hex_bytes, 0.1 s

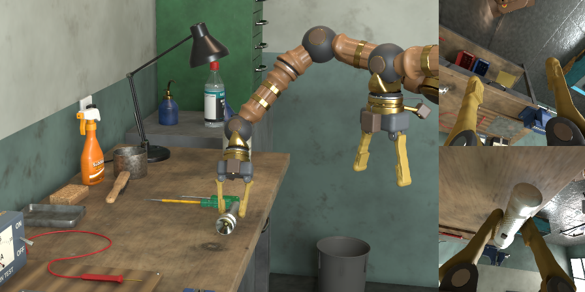R 31 608 1631, -8 85 -52, 99 0 -16, 28. L 308 404 1297, 0 100 0, 55 0 -84, 100. Camera 661, 0 26 96, 100 0 0

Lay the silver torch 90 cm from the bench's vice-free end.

7AA7D6805860801896D85800800800800800800000
